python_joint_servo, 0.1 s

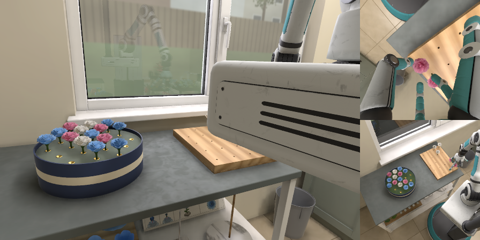R joints 48 37 118 6 24 -39, 373 -332 109, 4 2 -100, 97 -26 4, 56, tips 0 -36 147, 113 -36 129, 21 29 147, -21 29 147, -110 -36 132. Torso joints 767. Base. Camera 8 370 347, 76 -59 -28, -61 -79 3
arm.servo_j([0.839, 0.649, 2.055, 0.103, 0.421, -0.672])
arm.gripper.move(0.056)
arm.move_thumb(0.000, -0.036, 0.147)
arm.move_index(0.113, -0.036, 0.129)
arm.move_middle(0.021, 0.029, 0.147)
arm.move_ring(-0.021, 0.029, 0.147)
arm.move_little(-0.110, -0.036, 0.132)
torso.move(0.767)
base.move(0.000, 0.000, 0.000)

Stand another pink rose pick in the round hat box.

arm.servo_j([0.834, 0.692, 2.045, 0.109, 0.385, -0.674])
arm.move_middle(0.020, 0.029, 0.147)
arm.move_ring(-0.022, 0.030, 0.147)
arm.move_little(-0.114, -0.037, 0.128)
